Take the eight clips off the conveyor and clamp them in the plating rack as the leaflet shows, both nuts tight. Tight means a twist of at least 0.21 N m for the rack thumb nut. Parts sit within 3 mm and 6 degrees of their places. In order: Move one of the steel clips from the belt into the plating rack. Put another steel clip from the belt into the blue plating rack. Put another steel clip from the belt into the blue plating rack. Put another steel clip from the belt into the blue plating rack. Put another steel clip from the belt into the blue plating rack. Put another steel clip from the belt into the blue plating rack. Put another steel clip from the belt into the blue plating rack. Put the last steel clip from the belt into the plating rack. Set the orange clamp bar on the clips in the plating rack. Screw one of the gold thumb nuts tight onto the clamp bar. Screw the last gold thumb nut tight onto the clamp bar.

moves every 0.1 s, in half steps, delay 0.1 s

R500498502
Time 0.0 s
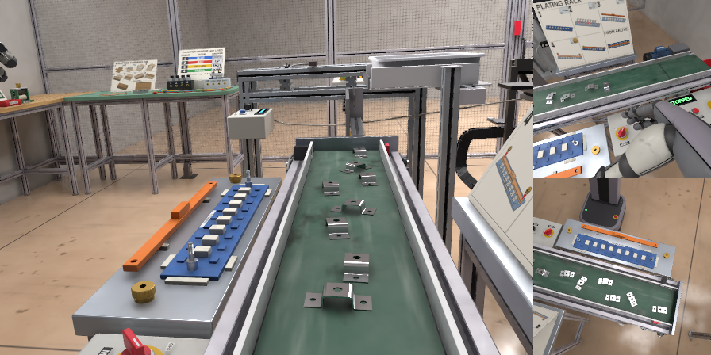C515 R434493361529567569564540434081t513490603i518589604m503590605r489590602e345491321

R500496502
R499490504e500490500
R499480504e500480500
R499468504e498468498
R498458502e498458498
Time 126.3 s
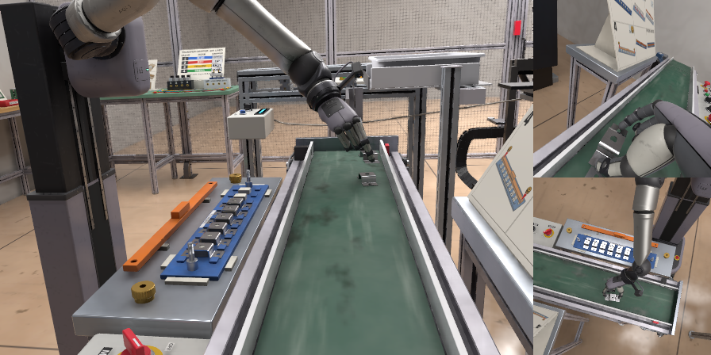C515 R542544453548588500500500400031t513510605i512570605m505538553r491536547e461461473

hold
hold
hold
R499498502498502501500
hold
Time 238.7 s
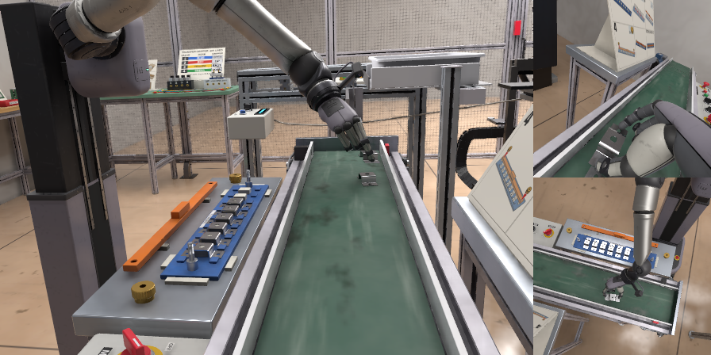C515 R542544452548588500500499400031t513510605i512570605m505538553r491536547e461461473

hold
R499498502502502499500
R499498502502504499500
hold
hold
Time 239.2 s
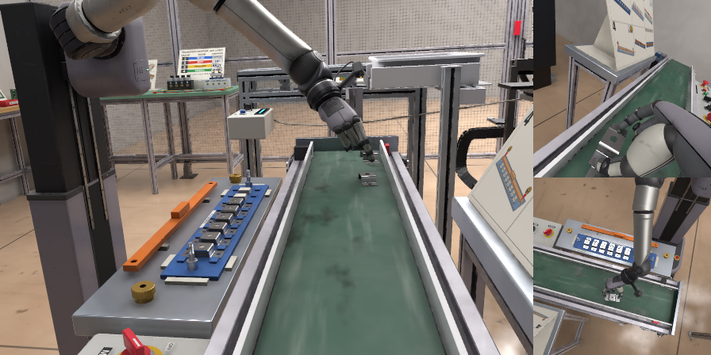C515 R542544452548588500499500400031t513510605i512570605m505538553r491536547e461461472

hold
R497498503500498500500
R497498503498496501500
hold
hold
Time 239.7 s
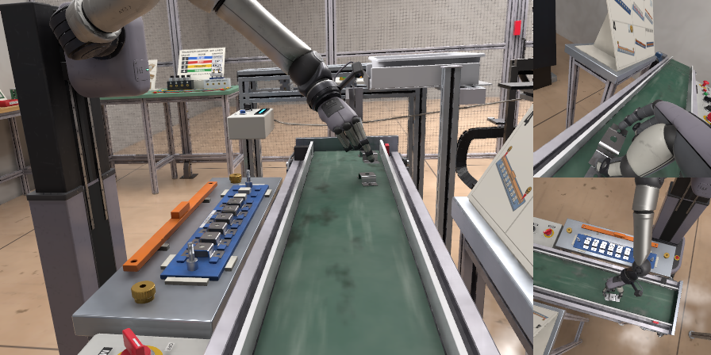C515 R542544452548588500500500400031t513510605i512570605m505538553r491536547e461461472

hold
R499496504500498500500
R499496504499496498500
hold
hold
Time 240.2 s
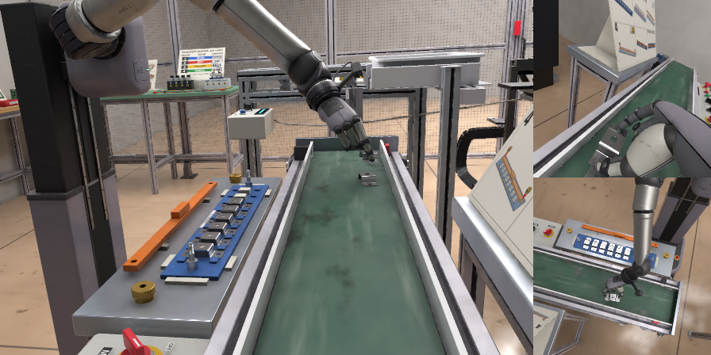C515 R542544453548588500502500400031t513510605i512570605m505538553r491536547e461461472

hold
R501498502500504500500
R500498500502506499500
hold
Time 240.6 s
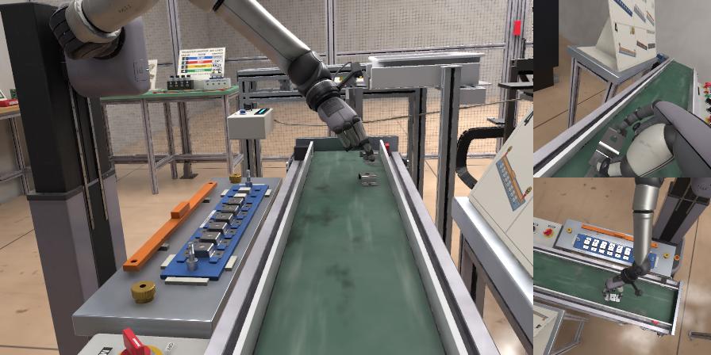C515 R542544453548588500501500400031t513510605i512570605m505538553r491536547e461461472

R499498502500502500500
hold
hold
hold
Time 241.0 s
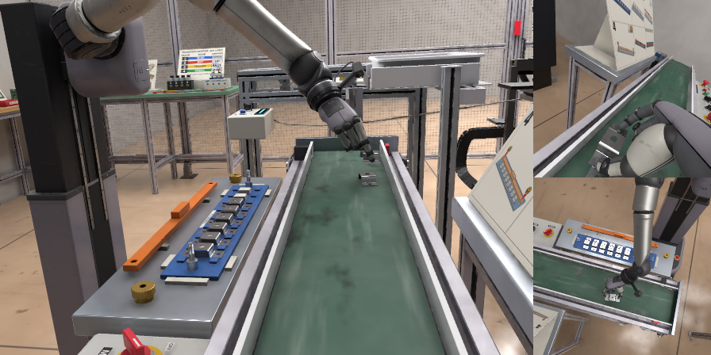C515 R542544452548588500499500400031t513510605i512570605m505538553r491536547e461462473

hold
hold
R496496501
hold
hold
R499498502
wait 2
R499498504500502500500
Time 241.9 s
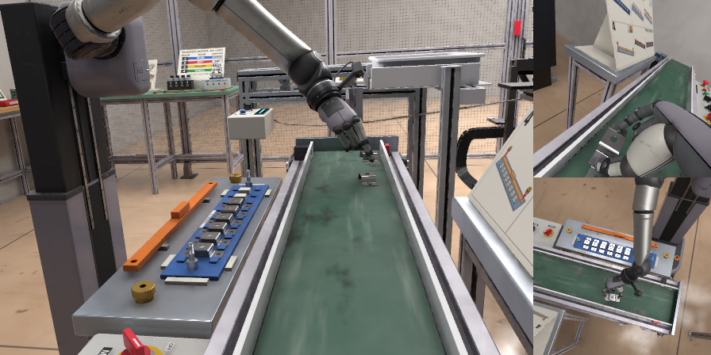C515 R542544452548588500499500400031t513510605i512570605m505538553r491536547e461461472

hold
hold
hold
R499498502498496501500
R499496502498494501500
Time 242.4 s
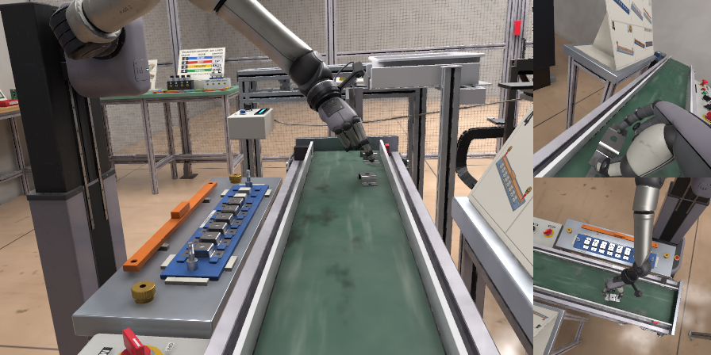C515 R542544453548588499498500400031t513510605i512570605m505538553r491536547e461462473

R499496502500494500500
hold
hold
hold
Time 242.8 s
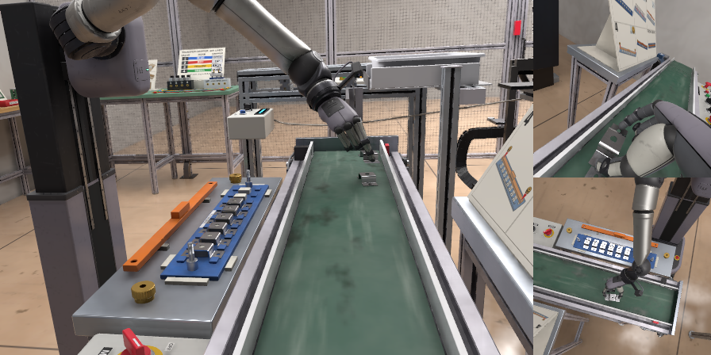C515 R542544453548588501502500400031t513510605i512570605m505538553r491536547e461461472

R499498502498502501500
R497498503498504501500
hold
R499498502500502500500
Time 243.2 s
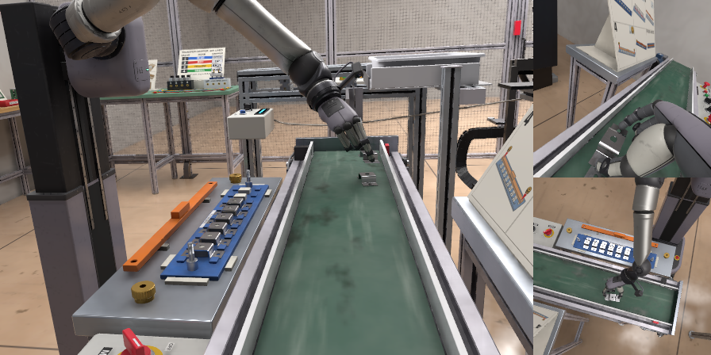C515 R542544452548588500500499400031t513510605i512570605m505538553r491536547e461461473

hold
hold
hold
R499496502500502500500
hold
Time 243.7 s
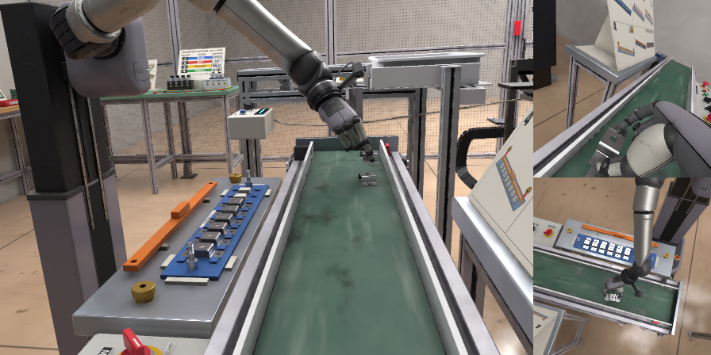C515 R542544452548588500500500400031t513510605i512570605m505538553r491536547e461462473

hold
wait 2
R498498501499498498500
hold
hold
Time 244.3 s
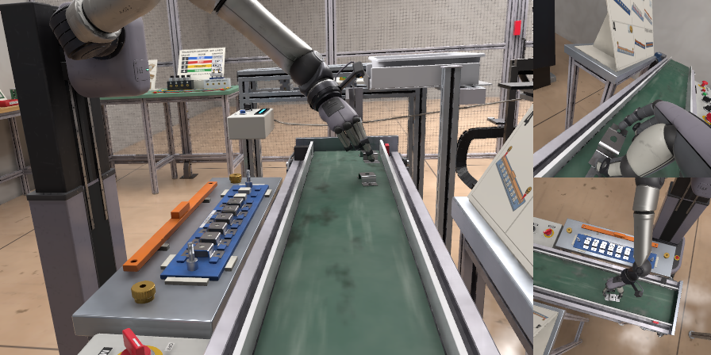C515 R542544452548588499499500400031t513510605i512570605m505538553r491536547e461462473

R497496503500500500500
hold
hold
R499498502
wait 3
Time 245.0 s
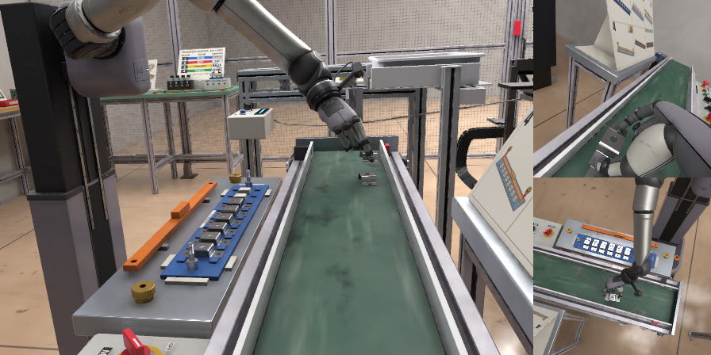C515 R542544452548588500500500400031t513510605i512570605m505538553r491536547e461461472

hold
hold
hold
R499498502500502500500
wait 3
R499496502
hold
hold
R499498502500498500500
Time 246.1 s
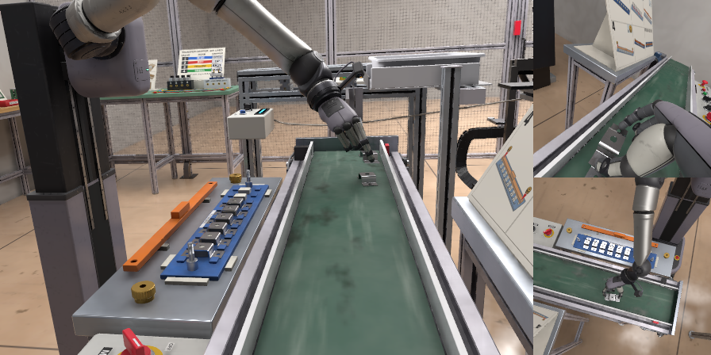C515 R542544452548588499499500400031t513510605i512570605m505538553r491536547e461462473

hold
hold
R499496502
hold
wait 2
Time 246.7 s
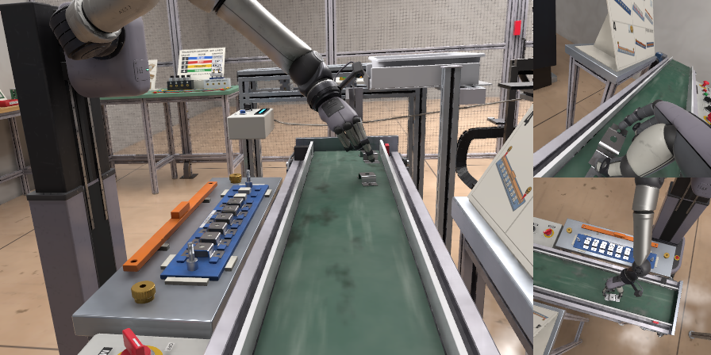C515 R542544452548588500500500400031t513510605i512570605m505538553r491536547e461461472

hold
hold
hold
R497498503
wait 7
R499498504498500499500
hold
hold
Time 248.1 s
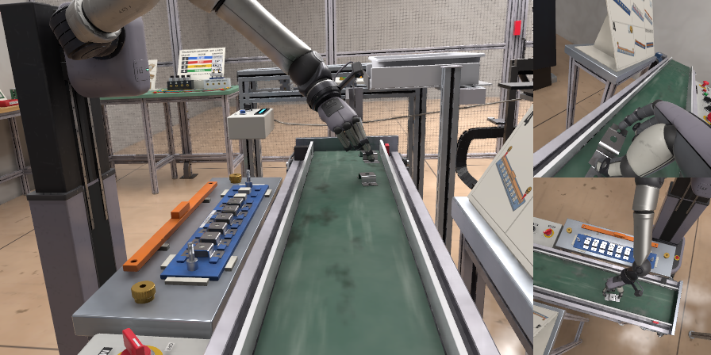C515 R542544452548588499500500400031t513510605i512570605m505538553r491536547e461461472

hold
hold
R499498502502500499500
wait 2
R498496501500496500500
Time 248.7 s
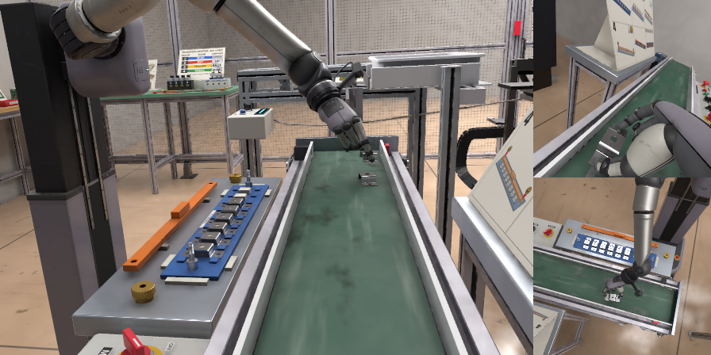C515 R542544453548588500500500400031t513510605i512570605m505538553r491536547e461461473

R499496502498492501500
hold
hold
hold
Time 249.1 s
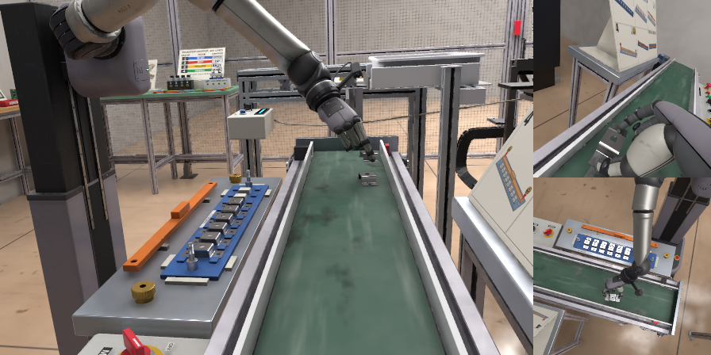C515 R542544453548588501503499400031t513510605i512570605m505538553r491536547e460461472

R499494502500504500500
R499492502502506499500
R499494502502508499500
R498500501500508500500
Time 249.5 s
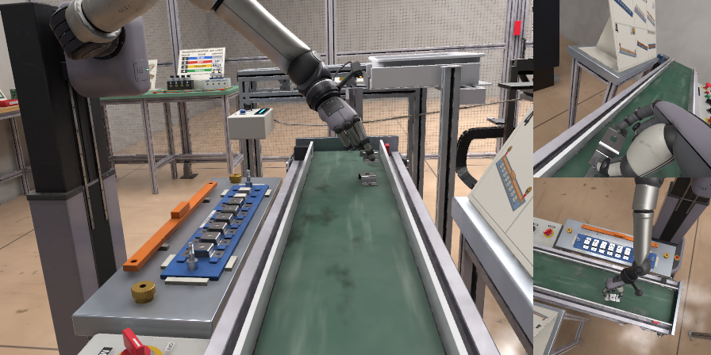C515 R542544453548588501501500400031t513510605i512570605m505538553r491536547e461461472

hold
hold
hold
R497498503500498500500
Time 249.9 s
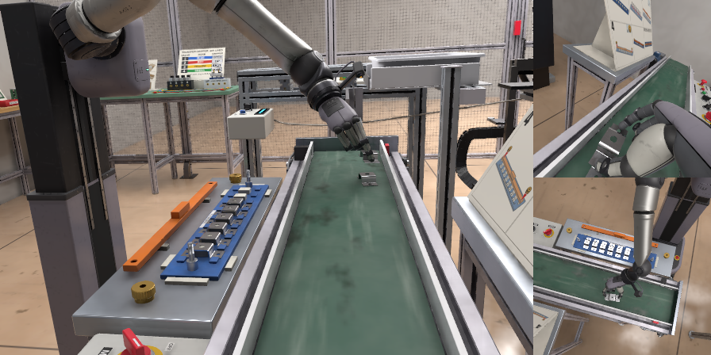C515 R542544452548588499498500400031t513510605i512570605m505538553r491536547e461462473

R497498503500496500500
R499498502500496500500
hold
hold
